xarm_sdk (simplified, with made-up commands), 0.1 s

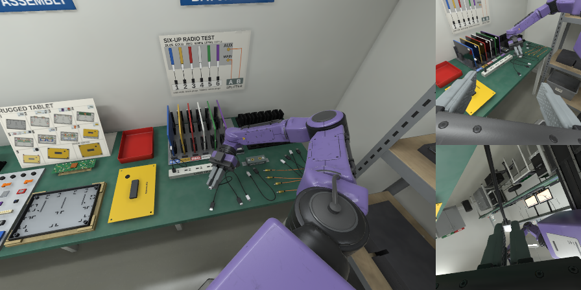R 374 -267 963, -35 89 -30, -93 -28 25, 12. L 383 217 1187, 13 -95 -29, -98 -8 -18, 94. Base. Head -42 47. Camera 109 -54 1536, 50 -46 -73, -67 -74 0
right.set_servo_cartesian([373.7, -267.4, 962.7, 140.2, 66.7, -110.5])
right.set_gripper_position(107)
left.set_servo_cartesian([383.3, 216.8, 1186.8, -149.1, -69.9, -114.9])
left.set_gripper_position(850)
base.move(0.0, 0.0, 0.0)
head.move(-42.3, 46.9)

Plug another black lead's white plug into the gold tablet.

right.set_servo_cartesian([401.0, -265.8, 973.4, 106.1, 64.4, -156.2])
right.set_gripper_position(0)
left.set_servo_cartesian([383.1, 216.8, 1186.9, -149.1, -69.9, -114.9])
base.move(-0.2, 0.0, 0.0)
